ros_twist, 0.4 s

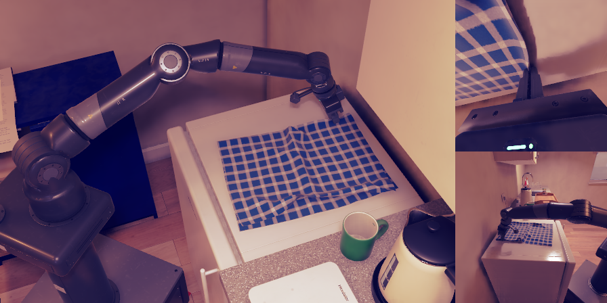R 633 -618 868, 21 -26 -94, 77 64 -1, 3. Camera -564 -896 2038, 59 33 -74, 44 -90 -5

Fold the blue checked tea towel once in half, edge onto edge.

twist: {linear: {x: 0.002, y: 0.001, z: 0.000}, angular: {x: 0.00, y: 0.00, z: 0.00}}
gripper: {position: 0.006}
